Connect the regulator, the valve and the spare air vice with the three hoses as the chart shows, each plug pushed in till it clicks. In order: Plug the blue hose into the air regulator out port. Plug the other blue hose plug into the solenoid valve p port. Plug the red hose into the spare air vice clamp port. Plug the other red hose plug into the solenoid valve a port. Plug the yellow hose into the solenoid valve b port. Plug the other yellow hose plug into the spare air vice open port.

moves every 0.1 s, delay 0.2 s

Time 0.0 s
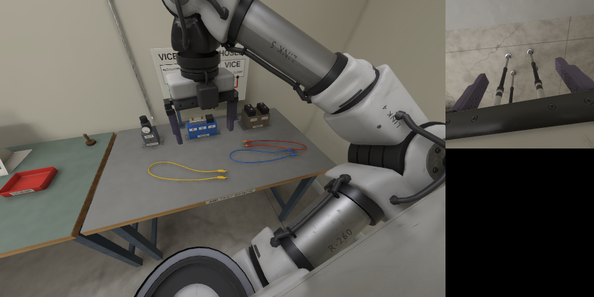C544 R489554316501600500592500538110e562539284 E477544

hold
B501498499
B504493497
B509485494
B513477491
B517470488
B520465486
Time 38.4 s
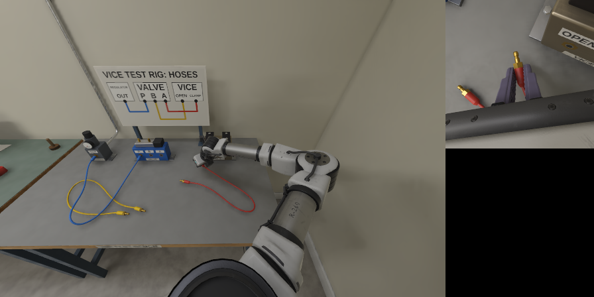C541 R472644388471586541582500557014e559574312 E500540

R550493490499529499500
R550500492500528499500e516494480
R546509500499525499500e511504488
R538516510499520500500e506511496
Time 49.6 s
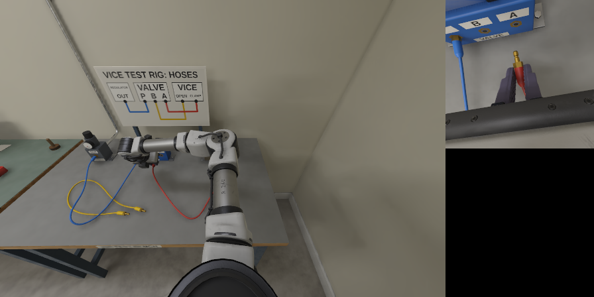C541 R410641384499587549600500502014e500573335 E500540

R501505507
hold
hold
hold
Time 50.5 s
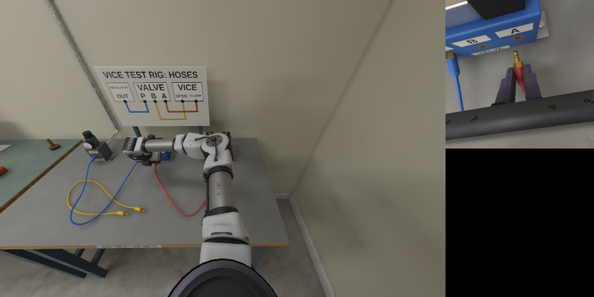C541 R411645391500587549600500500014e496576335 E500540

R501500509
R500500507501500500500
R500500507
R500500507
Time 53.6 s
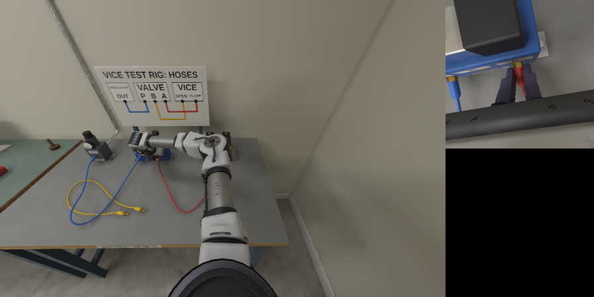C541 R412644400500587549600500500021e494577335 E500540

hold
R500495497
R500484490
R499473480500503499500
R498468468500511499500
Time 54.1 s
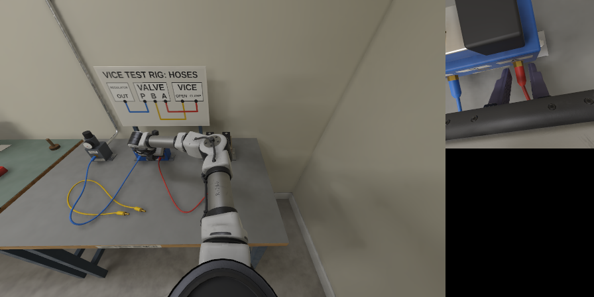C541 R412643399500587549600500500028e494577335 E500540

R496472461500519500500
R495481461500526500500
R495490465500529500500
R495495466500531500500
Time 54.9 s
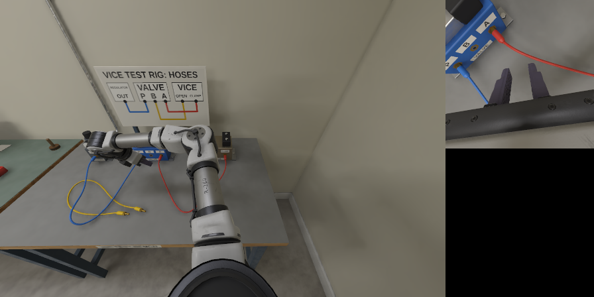C541 R409630373528587541583501444028e483568333 E500540

R493500466500531500500e469484488
R493500466500531500500e473487488
R493501466500531500500e475488488
R493502465500531500500e478493490
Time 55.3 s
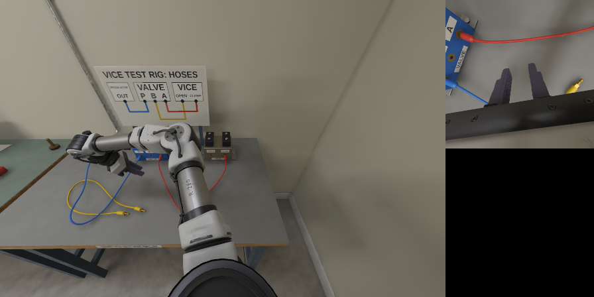C541 R407630360543587526552500414028e471564329 E500540

R492502465500531500500e482496491
R492503465499531500500e485498492
R491506465500530500500e488501494
R490511464500529500500e492506497
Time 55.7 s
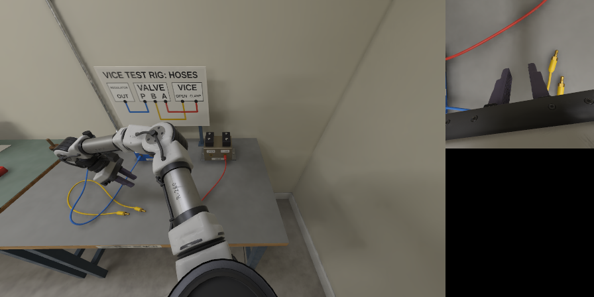C541 R404631346550586506511500401028e462561325 E500540

R491517466500525500500e494511500
R494522479500517500500
R498522490500508500500
R500514498
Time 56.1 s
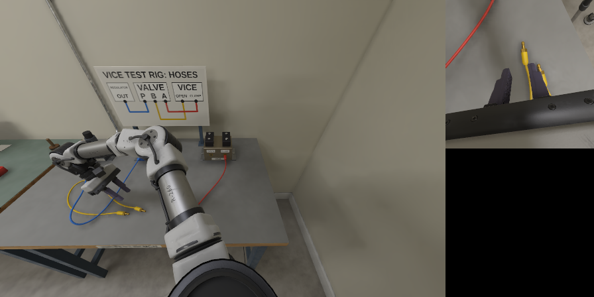C541 R400637332549586487473501404028e458564324 E500540

hold
hold
hold
hold
hold
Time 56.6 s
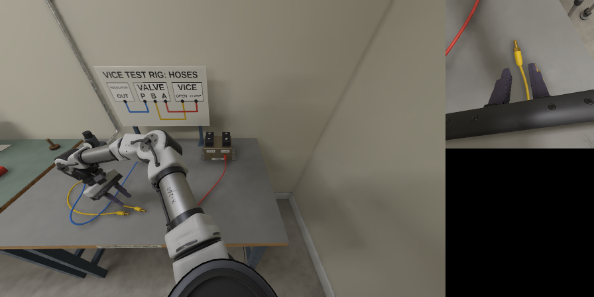C541 R400640331548586486471501404028e458566324 E500540

R500500501500501500500
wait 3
R508506498
R515513496499500501500
R521520496
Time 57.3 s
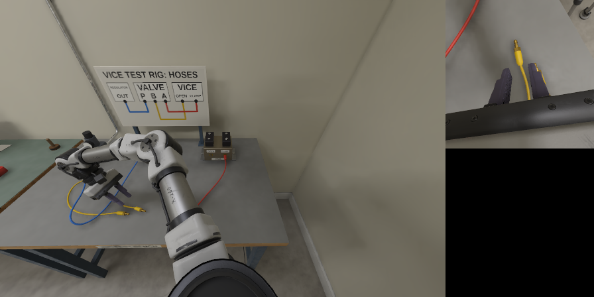C541 R400640331548586485470501405028e458566324 E500540

R519523496
R515524496
R509521497
R504516499
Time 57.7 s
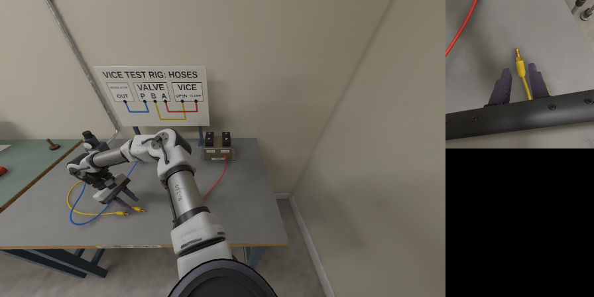C541 R407647330548587485470500405028e464567327 E500540

R501511500
R500506500
hold
hold
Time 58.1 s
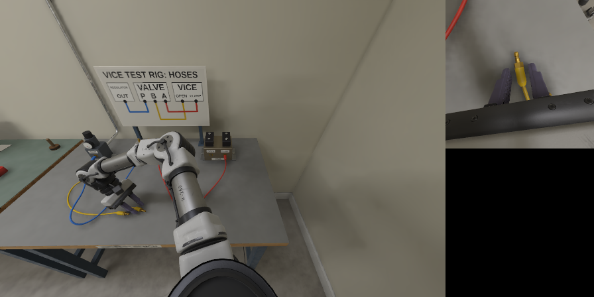C541 R409654329548587485470500405028e465571328 E500540

R500500500500500500472
hold
hold
hold
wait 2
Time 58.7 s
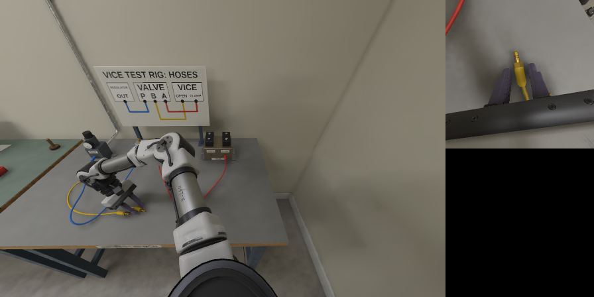C541 R409654329548587485470500405024e465571328 E500540

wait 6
R500501499
hold
hold
R499487504500499500500
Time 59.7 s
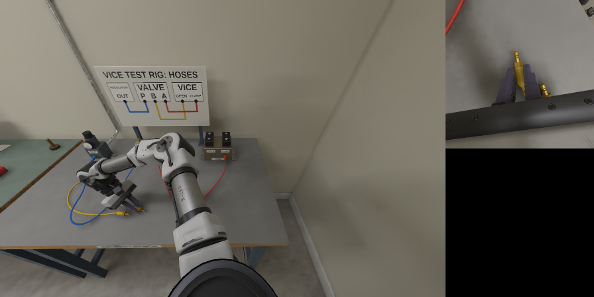C541 R409654329548587485470500405014e465571328 E500540

R498473509500497500500
R497463518500488501500
R497464524500479500500
R496471528500472500500
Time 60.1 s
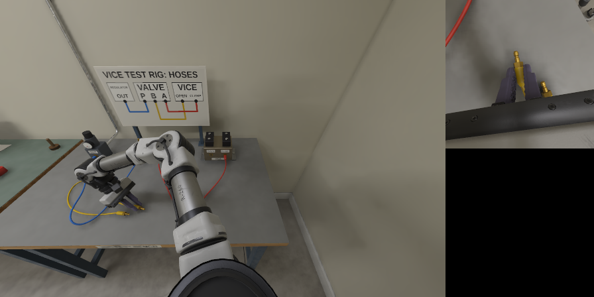C541 R409650330548587485471500404014e465568328 E500540

R495480529501470500500
R494488529501469500500
R493491530500469500500
R493494531500469500500
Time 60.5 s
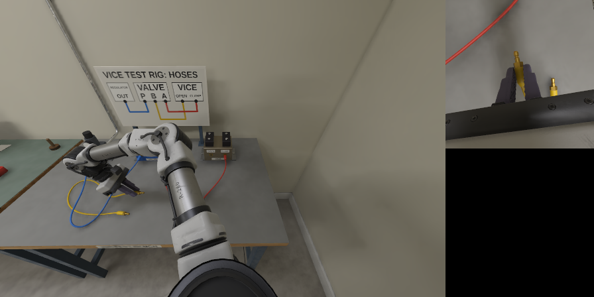C541 R407638341549587502505500400014e465562326 E500540

R493495532501469501500
R492498531501469501500
R491499530500469500500
R491501530500469500500
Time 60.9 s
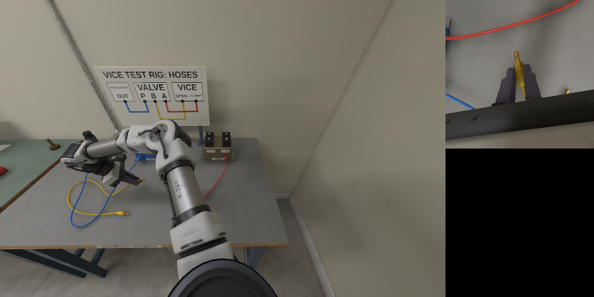C541 R405635353544587523546500411014e465559326 E500540

R492501531500469500500
R492502530500469501500
R491503529500469501500
R491504529500469501500
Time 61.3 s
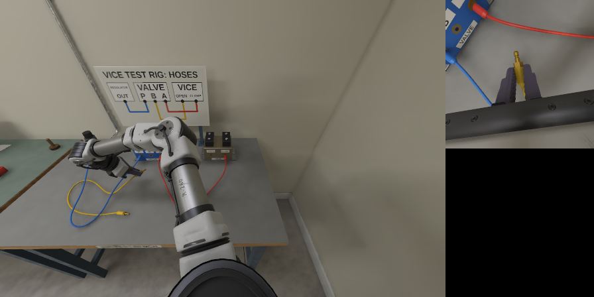C541 R401635365530587539579500439014e469558327 E500540

R492506530500469500500
R493511533500472500500
R493516535500476500500
R496519532500485500500
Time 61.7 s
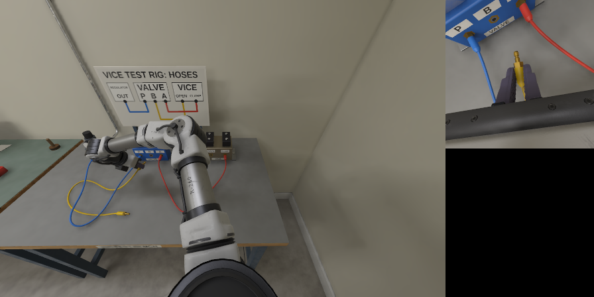C541 R398637377511587547597500477014e476559330 E500540

R498517525500493500500
R500511514
hold
R500500501501500501500
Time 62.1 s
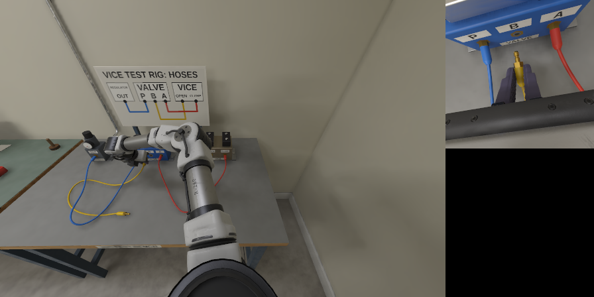C541 R396644390500588548600500501014e477566331 E500540

hold
R500500500500500500500
R502499502
R505498505
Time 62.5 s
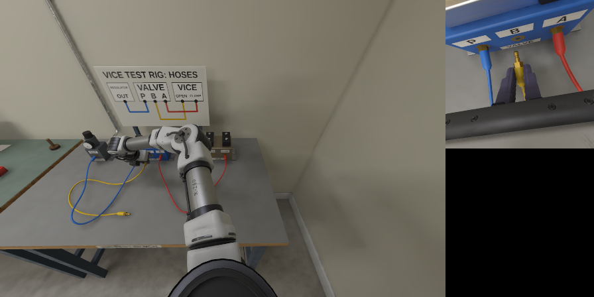C541 R396645391499587549600501501014e477566332 E500540

R506498509500499500500
R504499510
R502500510
R500500508
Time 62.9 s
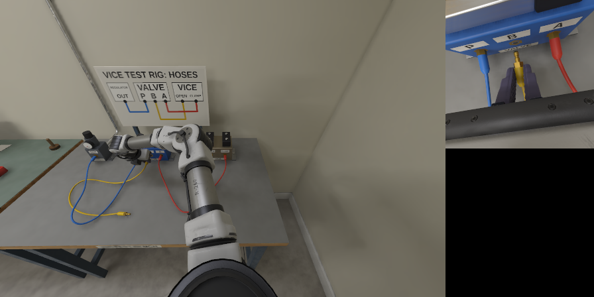C541 R398644393499587549600500501014e478566332 E500540

R500499507
R500500507
R500500508
R500500509
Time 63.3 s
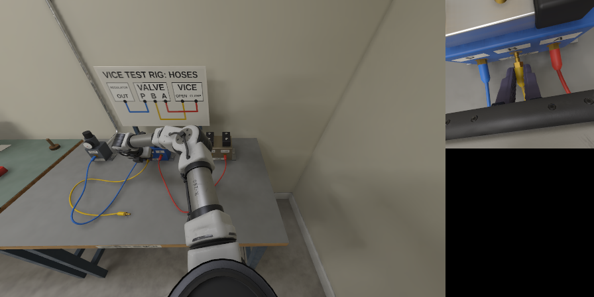C541 R398644396499587549600500501014e478567332 E500540

R500500510501500500500
R500500510
R500500511
R500500513
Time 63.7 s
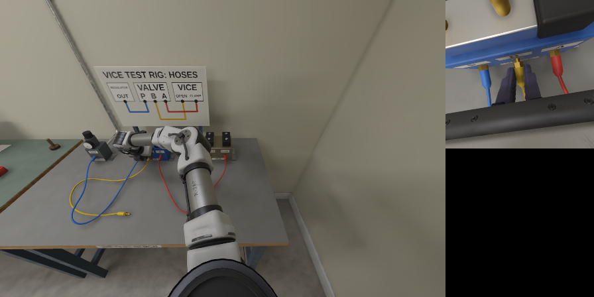C541 R398644399499588548600500501014e477569332 E500540

R500501514
hold
hold
R501501506
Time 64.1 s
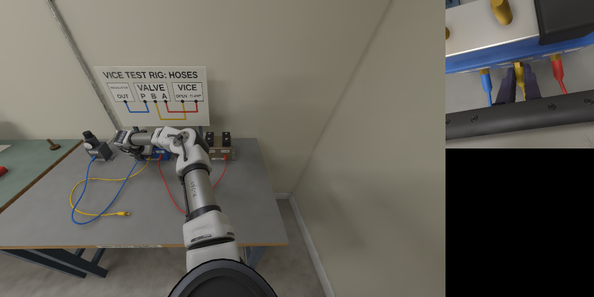C541 R398644400500588547600500501014e475570332 E500540

R501501502
R501501501
R501500499
hold
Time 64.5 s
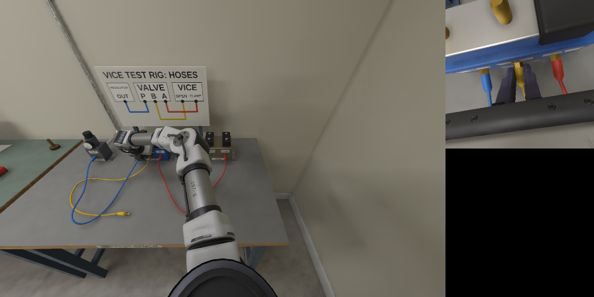C541 R398644400499588548600500501014e476569332 E500540

hold
hold
hold
hold
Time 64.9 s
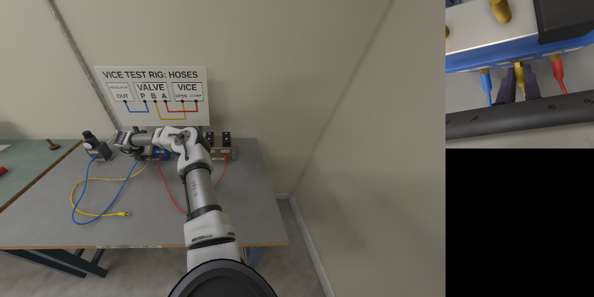C541 R398644400499587549600500502014e477569332 E500540

hold
hold
R500500500500500500500
hold
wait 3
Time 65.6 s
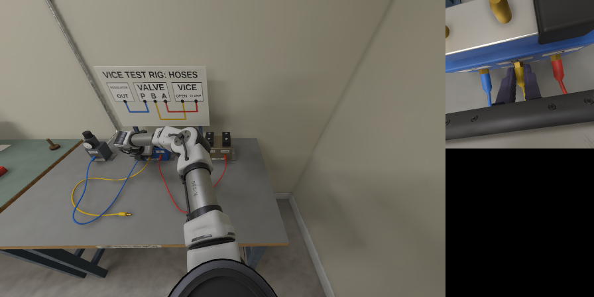C541 R398644400499587549600501502014e477569332 E500540

R500500500500500500514
hold
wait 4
R500493496
R501481488
